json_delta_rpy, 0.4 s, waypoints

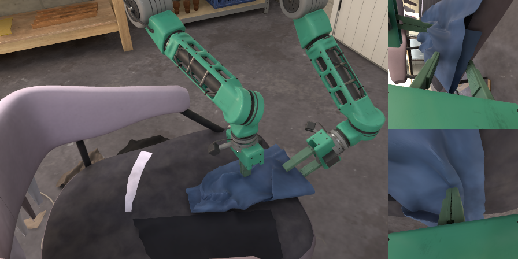R 458 121 465, -2 7 -100, -94 -35 0, 0. L 461 244 458, 23 -85 -48, -13 46 -88, 59. Base. Camera 1064 -16 1171, -76 1 -65, 6 100 -7

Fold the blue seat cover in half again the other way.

{"right": {"position": {"x": -0.1, "y": 0.0, "z": -0.1}}, "left": {"position": {"x": -1.0, "y": 0.4, "z": -0.1}, "grip": 0.29}, "base": {"forward": 0.1, "left": 0.0, "turn_left": 0.0}}
